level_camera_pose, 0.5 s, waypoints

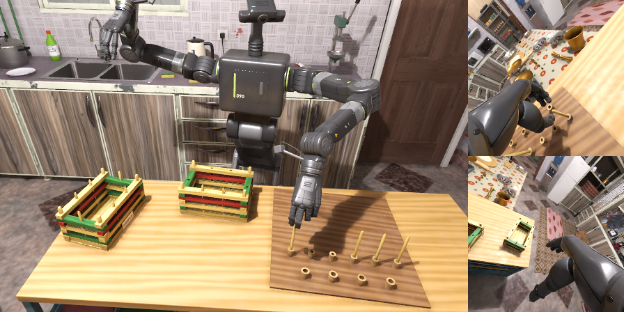R -397 303 1163, 0 100 0, -39 0 -92, 96, tips 15 -12 123, 21 106 124, 4 106 125, -13 107 122, -28 104 102. L 194 642 673, 0 100 0, 32 0 95, 24, tips 15 -27 124, 24 -67 125, 6 -67 125, -10 -41 66, -21 -39 60. Base. Camera 806, 1 54 84, 100 -2 0
R401576541500600500461500408096t500500500i500500500m500500500r500500500l500500500 L548661418500600500532500595024t500500500i500500500m500500500r500500500l500500500 B500500500

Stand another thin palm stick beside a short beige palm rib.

L548669418500600500532500595024 B499500500
